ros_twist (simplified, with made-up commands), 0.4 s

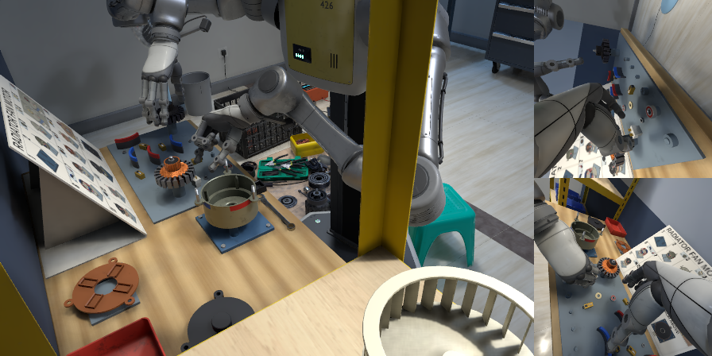R 478 -142 138, 0 0 -100, 87 50 0, 104, tips 9 -10 133, 25 112 135, 7 113 135, -11 113 131. L 495 -14 48, 72 0 -69, 1 100 0, 25, tips 14 -22 134, 17 -79 135, 7 -47 80, -10 -44 71. Base. Camera 930 704 553, -53 -63 -56, -72 69 -8

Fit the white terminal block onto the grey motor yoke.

right_twist: {linear: {x: 0.000, y: 0.000, z: 0.000}, angular: {x: 0.00, y: 0.00, z: 0.00}}
right_gripper: {position: 0.104}
right_thumb: {thumb_x: 0.000, thumb_y: 0.000, thumb_z: 0.000}
right_index: {index_x: 0.000, index_y: 0.000, index_z: 0.000}
right_middle: {middle_x: 0.000, middle_y: 0.000, middle_z: 0.000}
right_ring: {ring_x: 0.000, ring_y: 0.000, ring_z: 0.000}
left_twist: {linear: {x: 0.001, y: -0.004, z: -0.002}, angular: {x: 0.01, y: -0.06, z: 0.00}}
left_gripper: {position: 0.025}
left_thumb: {thumb_x: 0.000, thumb_y: 0.000, thumb_z: 0.000}
left_index: {index_x: 0.000, index_y: 0.000, index_z: 0.000}
left_middle: {middle_x: 0.000, middle_y: 0.000, middle_z: 0.000}
left_ring: {ring_x: 0.000, ring_y: 0.000, ring_z: 0.000}
cmd_vel: {linear: {x: 0.000, y: 0.000}, angular: {z: 0.000}}
